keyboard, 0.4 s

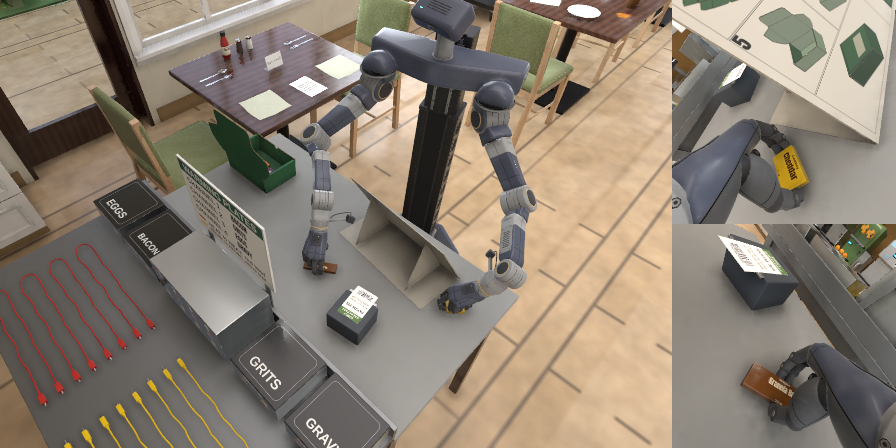R -53 1240 911, 1 100 0, -22 0 -98, 35, tips 15 20 125, 24 70 126, 6 70 125, -10 40 66, -21 39 60. L 385 1241 751, 0 100 0, 100 0 -5, 56, tips 15 -10 124, 24 -80 125, 6 -81 125, -10 -40 66, -22 -39 60. Base. Camera 2035, 0 75 67, 100 0 0

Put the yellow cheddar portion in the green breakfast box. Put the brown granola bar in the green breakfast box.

R> r6 x19 thumb 2 20 -5 index -1 -10 -3 middle -1 -9 -3 ring 0 0 -3 little 1 0 -3 L> a1 r7 x19 thumb 3 -38 -8 index -1 20 -3 middle -1 13 -4 ring 0 0 -4 little 1 0 -4
